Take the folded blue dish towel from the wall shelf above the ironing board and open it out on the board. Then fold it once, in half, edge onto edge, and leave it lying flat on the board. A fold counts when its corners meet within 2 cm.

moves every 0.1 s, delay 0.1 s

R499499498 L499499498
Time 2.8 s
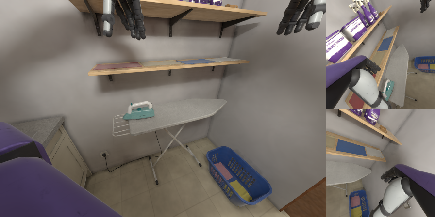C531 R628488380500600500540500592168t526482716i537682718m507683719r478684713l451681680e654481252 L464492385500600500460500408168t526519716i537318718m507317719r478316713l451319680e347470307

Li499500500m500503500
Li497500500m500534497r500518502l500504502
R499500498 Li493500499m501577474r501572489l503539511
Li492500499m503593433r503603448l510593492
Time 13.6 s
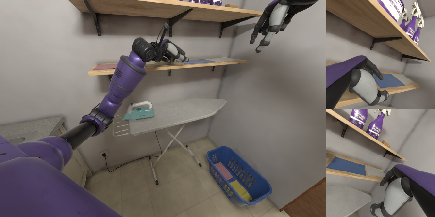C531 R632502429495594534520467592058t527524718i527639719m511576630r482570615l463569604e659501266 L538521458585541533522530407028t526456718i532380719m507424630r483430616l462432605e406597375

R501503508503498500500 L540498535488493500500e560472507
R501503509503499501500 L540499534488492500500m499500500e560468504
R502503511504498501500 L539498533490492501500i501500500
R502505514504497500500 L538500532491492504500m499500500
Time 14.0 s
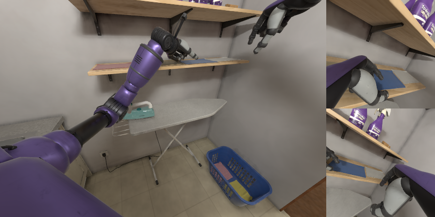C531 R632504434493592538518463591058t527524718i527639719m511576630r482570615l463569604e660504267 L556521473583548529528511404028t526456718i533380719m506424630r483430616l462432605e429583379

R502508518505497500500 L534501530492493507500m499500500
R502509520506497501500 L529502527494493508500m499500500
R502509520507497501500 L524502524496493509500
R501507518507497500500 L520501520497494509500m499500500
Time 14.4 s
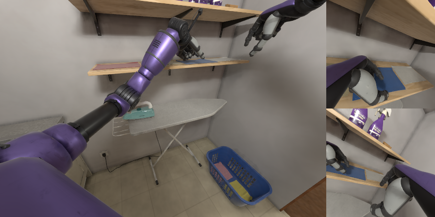C531 R634507443491590544513458590058t527524718i527639719m511576630r482570615l463569604e659509271 L571523486576560525531501405028t526456718i534380719m505424630r483430616l462432605e450563377

R501507516506498500500 L518501517498494508500
R500506512505499501500 L512501513499494506500
R500504508504499501500 L507501508500495504500i500500501m499500500
R500501503503500500500 L501501503i501500500
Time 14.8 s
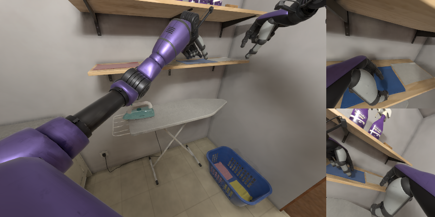C531 R634511450488586549510452587058t527524718i527639719m511576630r482570615l463569604e659515274 L579524494567571522533498406028t526456718i534380719m505424630r483430616l462432605e466542371

R499498500502500500500 Lm498500501
L496501500502497500500
L497500500
hold
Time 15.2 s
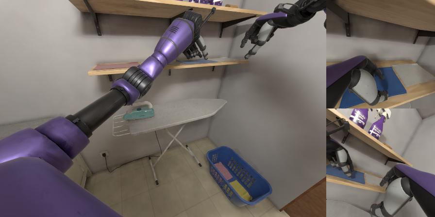C531 R634511452488585551509450586058t527524718i527639719m511576630r482570615l463569604e660516274 L579524495565571526537500407028t526456718i536379720m503424630r482430616l462432605e469540370

hold
Li500501500m499499500
R497498497
R497497496 L497498497
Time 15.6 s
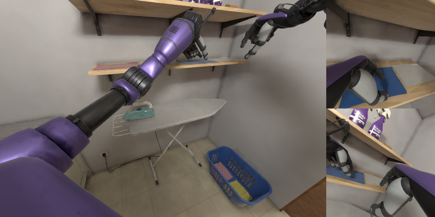C531 R634511452488585551510450586058t527524718i527639719m511576630r482570615l463569604e660516274 L579524495565571526537500407028t526456718i537380720m503424630r482430616l462432605e468540370

Li499500500
L497498497
hold
hold
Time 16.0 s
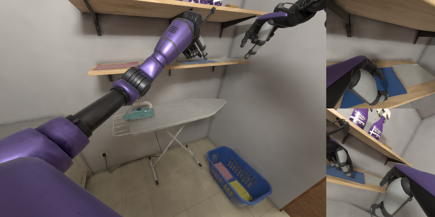C531 R634510451488585551510450586058t527524718i527639719m511576630r482570615l463569604e660516274 L578524495565571526537500407028t526456718i537379720m503424630r482430616l462432605e468541371

hold
hold
R498498497 L499498497
hold
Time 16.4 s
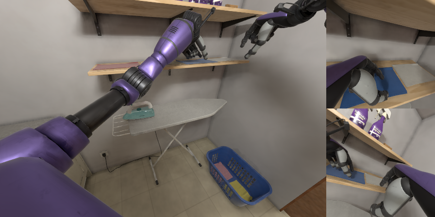C531 R634510451488585551510450586058t527524718i527639719m511576630r482570615l463569604e660516274 L578524495565571526537500407028t526456718i537379720m503424630r482430616l462432605e468541370

hold
hold
hold
hold
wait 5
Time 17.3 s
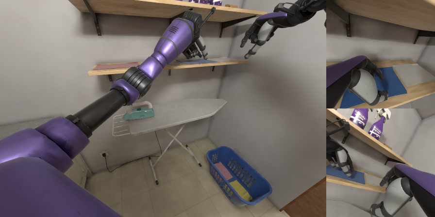C531 R634510451488585551510450586058t527524718i527639719m511576630r482570615l463569604e660516274 L578524495565571526537500407028t526456718i537379720m503424630r482430616l462432605e468541370

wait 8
Lr499500500
hold
hold
hold
hold
hold
Lr501500500
hold
hold
hold
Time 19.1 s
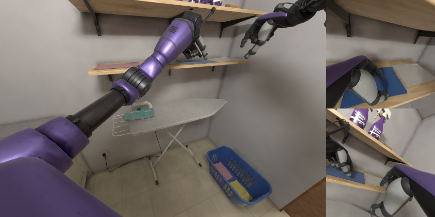C531 R634510451488585551510450586058t527524718i527639719m511576630r482570615l463569604e660516274 L578524495565571526537500407028t526456718i537379720m503424630r483430616l462432605e468541370

hold
hold
hold
hold
hold
hold
Lr499500500
hold
hold
hold
hold
hold
Lr501500500
hold
hold
hold
hold
hold
hold
hold
hold
Lr499500500
hold
hold
hold
hold
hold
Lr501500500
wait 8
Lr499500500
hold
hold
hold
hold
hold
L499499498
L498503501498500499500r501500500
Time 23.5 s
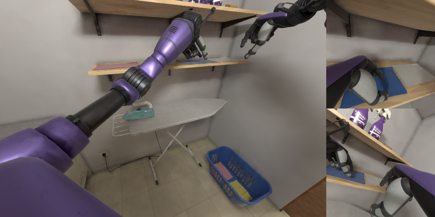C531 R634510451488585551510450586058t527524718i527639719m511576630r482570615l463569604e660516274 L578524495565571526537500407028t526456718i537379720m503424629r482430616l462432605e468541370

L496508504495501498500
L495512504495501498500
L496513502497500499500
L498509500
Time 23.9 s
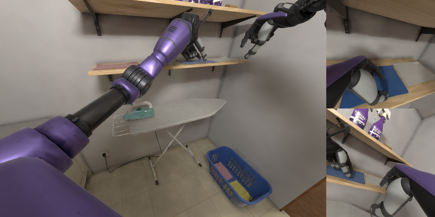C531 R634510451488585551510450586058t527524718i527639719m511576630r482570615l463569604e660516274 L577528496567571521536494407028t526456718i537379720m503424630r483430616l462432605e468539370

L499505498
L498501497500500500500i497501500m501500500
Li496501500m502500500
Li495501500m503500501
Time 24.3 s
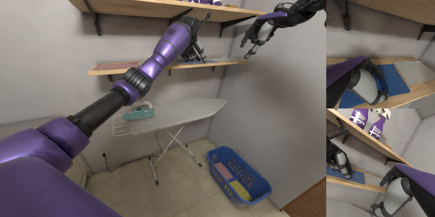C531 R634510451488585551510450586058t527524718i527639719m511576630r482570615l463569604e660516274 L577531497567571521536493407028t527456718i536379720m503424629r483430616l462432605e468541371

hold
Lt500492499i496504499m503499499r500500498l501500498
L498501499t501483496i497514496m503500495r500500495l501499495
L498502500t502476494i499522494m503501494r500500495
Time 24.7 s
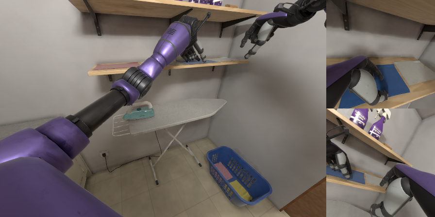C531 R634510451488585551510450586058t527524718i527639719m511576630r482570615l463569604e660516274 L577530497567571521536493407027t526455717i532378720m507424629r483430616l463432604e468541370

L498502500i500518495m502500494r500500495l501499496
L498500500t501489498i500510498m501500494r500500495l501499496
L497498501t500495500i499505500m501500495r500499495l501499496
L497498501t500496500i499504500m501500495r500499495l501499496
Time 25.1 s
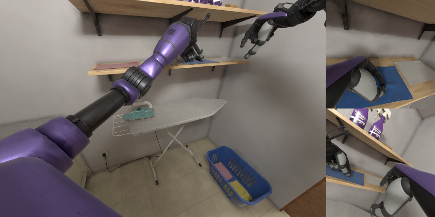C531 R634510451488585551510450586058t527524718i527639719m511576630r482570615l463569604e660516274 L577531498567571520536493407000t529431712i531399714m510425621r483430609l463430598e468540370

L497499500t500495499i500505499m501500495r500499495l500499496
L497499499t500497500i499503500m501500495r499499495l500499496
Lt499503502i498497502m500499495r499499495l500499496
Lt498518505i497487505m500500511r500501509l501502507
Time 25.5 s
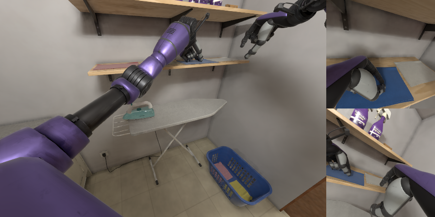C531 R634510451488585551510450586058t527524718i527639719m511576630r482570615l463569604e660516274 L576531500567572520536492407000t529427712i530403714m511425614r483429603l463429593e469539370

Lt498518505i496484505
Li497484505
Li497487503m499500504r500500504l500501503
R499500499 L498501498500500500500i497489502m499500504r500500504l500501503
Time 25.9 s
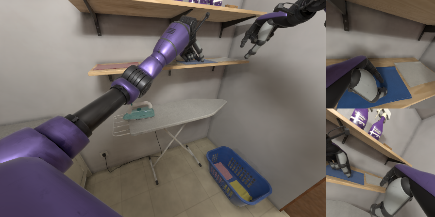C531 R634510451488585551510450586058t527524718i527639719m511576630r482570615l463569604e660516274 L576530499567571521536493407009t526445717i528393719m512425624r483430611l463431599e468539370

Lt500501500i497490502m500500504l500500503
Li497492502m500499503r499499503l500500503
Lm500498502
R499499498 L498503499
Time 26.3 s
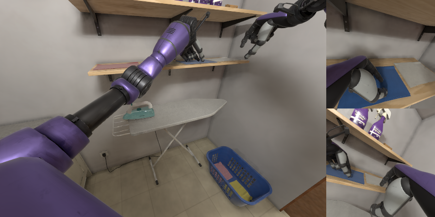C531 R634510451488585551510450586058t527524718i527639719m511576630r482570615l463569604e660516274 L576529499567571521536494407013t526446718i526387720m511425628r483430615l463431603e468539370

Li499496500
L499503499500500500500t500506500i498491500
L499501497502500501500t500510500i498485499
L499500496504499501500i498484499
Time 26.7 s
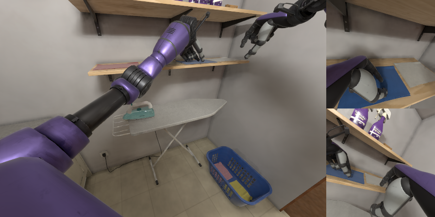C531 R634510451488585551510450586058t527524718i527639719m511576630r482570615l463569604e660516274 L576529499567571521536494407016t526447718i526387720m511423630r482430616l462431604e468539370

L500499496503499501500i499487499
L501498495502500500500i500499500
Lt500495500i501503500r500500499
L500499495500501500500t501487498i502514499m500501496r500500496l501500497
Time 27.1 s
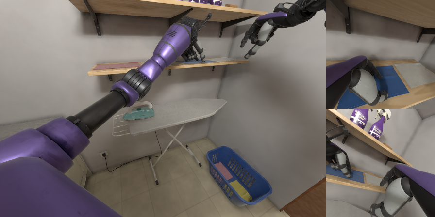C531 R634510451488585551510450586058t527524718i527639719m511576630r482570615l463569604e660516274 L576529499566571526537500407032t526456718i525371719m511423630r482430616l462431604e467544371

Lt500501500i501502500m500500501r501500500l501500500
L500499496i500504500r500500501
L500499496
hold
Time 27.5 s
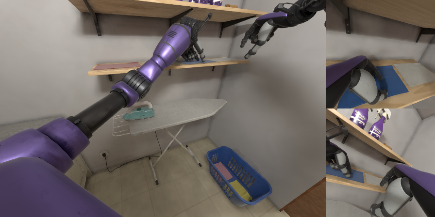C531 R634510451488585551510450586058t527524718i527639719m511576630r482570615l463569604e660516274 L577529498566571526537500407026t526453717i527377719m511424630r483430615l463431604e467544371

L499499497
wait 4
L500499497
hold
hold
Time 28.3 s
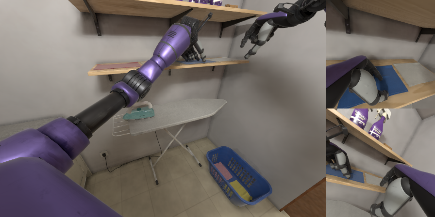C531 R634510451488585551510450586058t527524718i527639719m511576630r482570615l463569604e660516274 L577529497566571525536499407028t526456718i527379719m511424630r482430616l463431604e467544371

hold
L499498499501500500500
L498498499502500500500
L498500499502500501500
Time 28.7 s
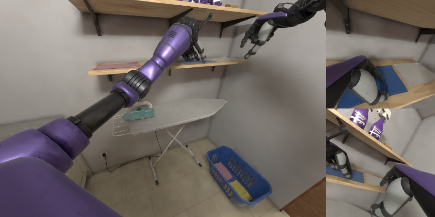C531 R634510451488585551510450586058t527524718i527639719m511576630r482570615l463569604e660516274 L577529498566571526536500407028t526456718i527379719m511424630r482430616l463431604e467544371

L498501499
L499501499501500500500
L499501498
hold
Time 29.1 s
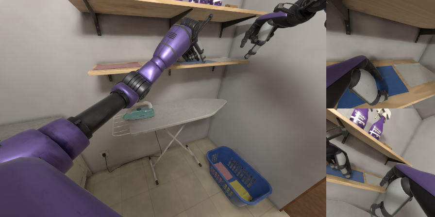C531 R634510451488585551510450586058t527524718i527639719m511576630r482570615l463569604e660516274 L577530498565571527536503407028t527456718i527379719m511424630r482430616l463431604e466546372

L499501499t499501500
hold
hold
L499501500t499492500i500508500
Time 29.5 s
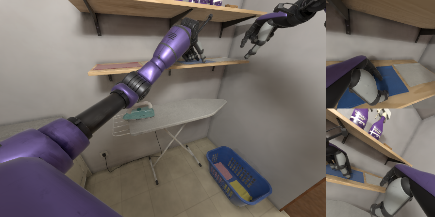C531 R634510451488585551510450586058t527524718i527639719m511576630r482570615l463569604e660516274 L577530498565571527536502407028t527456718i527379719m511424630r482430616l463431604e466546372

L499500501t499498500i500502500m499500500
L498500501t500491498i501508498m500500496r500500497l500500498
L498500501t500483496i502516496m500501494r500500495l501500496
L497500502t500477495i502521495m500501494r500500495l501499495
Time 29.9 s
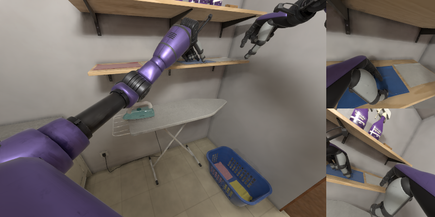C531 R634510451488585551510450586058t527524718i527639719m511576630r482570615l463569604e660516274 L576530499565571527536502407018t528450717i528387718m511424628r482430614l463431603e466545372

L498499501t500483496m500500494r500500495l501499496
L498498500t500490498i501509498m500500494r500499495l501499496
L498498500t500494499i500505499m500500495r500499495l501499496
Lt498513504i497487504m499500509r500500507l500501506
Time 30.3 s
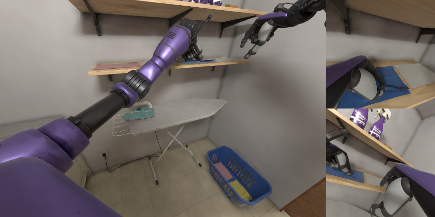C531 R634510451488585551510450586058t527524718i527639719m511576630r482570615l463569604e660516274 L576530500565571527536502407000t528429713i529405714m511424620r483429608l463430597e466545372

Lt498517505i497484505m500500505r500500505l500501504
Lm500500504r500500504
Lt499509502m500499504r500500503l500500503
Lt499506501m499500504
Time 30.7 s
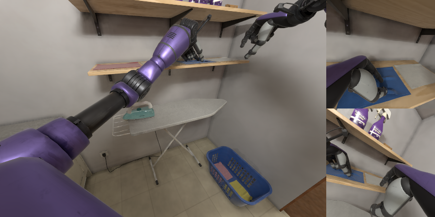C531 R634510451488585551510450586058t527524718i527639719m511576630r482570615l463569604e660516274 L576530501565571527537503407009t527443717i527391719m511424625r483430612l463431601e466544372

Lm499499504
Lt499504501l501501501
Lt499502501i500501500
L499500498t499496500i500504500
L499500500
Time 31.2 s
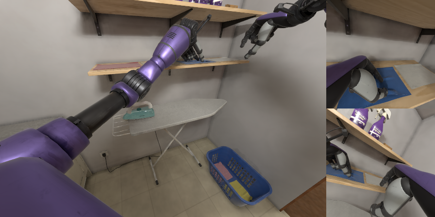C531 R634510451488585551510450586058t527524718i527639719m511576630r482570615l463569604e660516274 L576530501565571527537502407013t527446718i527390719m511424630r483430616l463432604e466544372

L498501501t499495500i500505500
L498500501t498496500i500505500
L497500502t498496500i500505500
L497500502t498495500i500505500
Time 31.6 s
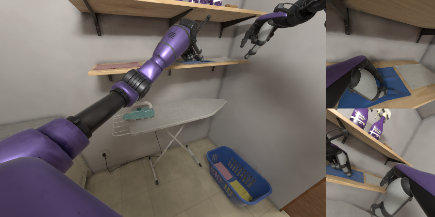C531 R634510451488585551510450586058t527524718i527639719m511576630r482570615l463569604e660516274 L576530502565571527536502407005t528441718i527396720m511423630r483430616l463432604e467544371

L497500502t498495500i500505500
L497500502t498494499i500505500
Lt498494499i500505500
L498500499t498494499i500505500
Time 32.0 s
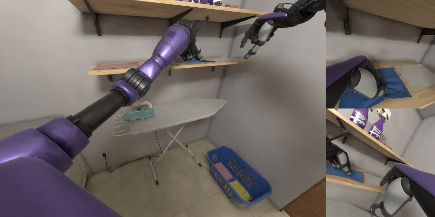C531 R634510451488585551510450586058t527524718i527639719m511576630r482570615l463569604e660516274 L575530504565571527536502407000t528436718i528402720m510423630r483430616l463432604e467542371

Li501506500
Lt499496500i501506500
Lt499496500i501507499
Lt499495500
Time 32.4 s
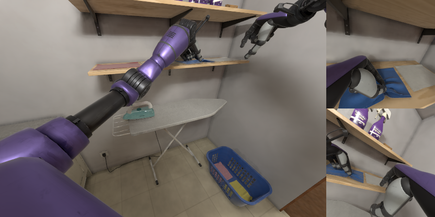C531 R634510451488585551510450586058t527524718i527639719m511576630r482570615l463569604e660516274 L575530504565571527537502407000t528432718i529407721m510423630r483430616l463432604e467542371

Lt499497499
Lt499488496i502514496m500501497r500499497l500499498
Lt501480493i504522492m501501494r500500495l501500495
Lt501474491i505527490r500500495l501499495
Lm500500494r500500495l501499496
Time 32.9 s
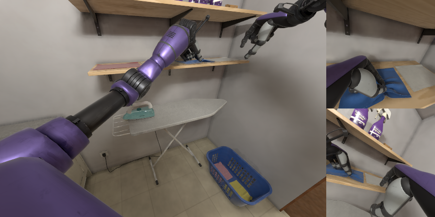C531 R634510451488585551510450586058t527524718i527639719m511576630r482570615l463569604e660516274 L575530504565571527537502407000t528432718i529408720m511424627r483429613l463431602e467542371

Li504527490m500500494r500499495l501499496
L499498498t501469488i504532487m500500494r500499495l501499496
L500496497t501468488m500500495r499499495l501499496
L501493494t501468488m500500495r499499495l500499496
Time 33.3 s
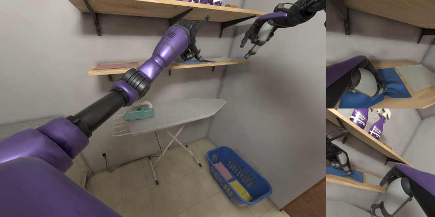C531 R634510451488585551510450586058t527524718i527639719m511576630r482570615l463569604e660516274 L574530504565571527537502407000t529433719i530410720m511424619r483429607l463430596e467542371

L501489492t500475491i503524491m500500495r499499495l500499496
L501485490t499482494i501517494m500499495r500499495l500499496
L502484489t499483495i501516495m500499496l500499496
L502487489m500498497r500498497l500499498
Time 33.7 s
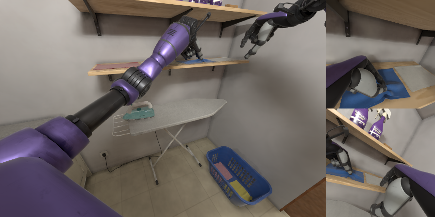C531 R634510451488585551510450586058t527524718i527639719m511576630r482570615l463569604e660516274 L575526502565571528537503407000t529433719i531410720m511424613r483428600l462428591e468540370

L501491491t500482494m500498498r499497499l500498499
L500495495t500480494i502517494r499497499l500499500
L499497497t501476492i503520492
Lt500480494i502517494r499498499
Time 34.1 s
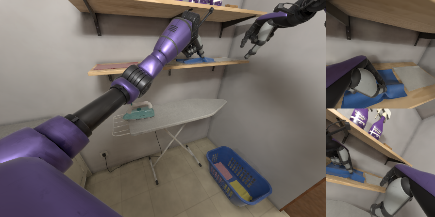C531 R634510451488585551510450586058t527524718i527639719m511576630r482570615l463569604e660516274 L576522499565571528537503407000t527434719i530411720m511421609r483426598l461426589e469538370

Lt500481494i502515495
hold
hold
Lt502482494i503514495
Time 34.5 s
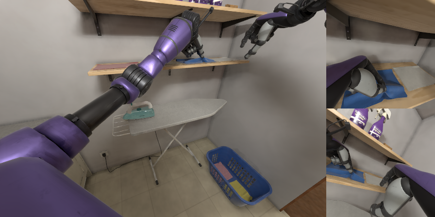C531 R634510451488585551510450586058t527524718i527639719m511576630r482570615l463569604e660516274 L576522499565571528537503407000t526431718i530413719m511421609r482425598l461427589e469538370

Lt502481494i503516494
Lt502479493i503517493
Lt500497499i498496501m500501505r500502504l502502504
Lm500502511r500503509l502503508
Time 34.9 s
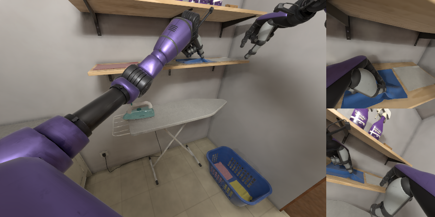C531 R634510451488585551510450586058t527524718i527639719m511576630r482570615l463569604e660516274 L576522499565571528537503407000t526433719i530414718m511421609r482425598l461427589e469538370

Lt501495499i499495501m500502514r500504512l502504510
Lt501493498i500500499m500501511r500502509l501502508
Li500499500m500500504r500501503l501501503
Lt501495499i500497501m500500502r500500502l500500502
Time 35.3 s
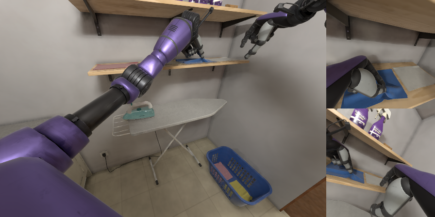C531 R634510451488585551510450586058t527524718i527639719m511576630r482570615l463569604e660516274 L576522499565571528537503407000t525434719i529412719m511424625r482429610l463431600e469538370

Li500496501m500500502r500500503l501500502
Lt501496499m500500503l501500503
Li500497500m500500503r500501503
Lt501497499m500500503
Li499496501l500500501
